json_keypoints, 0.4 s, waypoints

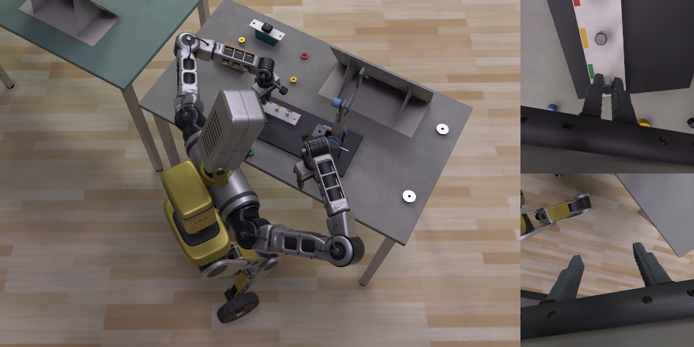R 289 -151 334, 0 0 -100, 100 0 0, 66. L 392 338 69, 0 0 -100, -97 -23 0, 13. Base. Camera -174 -711 1826, 20 39 -90, 88 -47 -1
{"right": {"points": [289.0, -151.2, 453.9, 246.2, -150.7, 333.8, 332.0, -150.9, 333.9]}, "left": {"points": [391.6, 337.8, 188.9, 376.0, 334.1, 68.8, 407.8, 341.6, 68.9]}, "base": [0.0, 0.0, 0.000]}

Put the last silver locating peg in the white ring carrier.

{"right": {"points": [289.0, -151.3, 453.9, 246.1, -150.8, 333.9, 332.0, -151.0, 333.9]}, "left": {"points": [395.1, 335.1, 175.3, 385.6, 333.0, 55.3, 405.1, 337.6, 55.4]}, "base": [-0.1, 0.0, 0.000]}
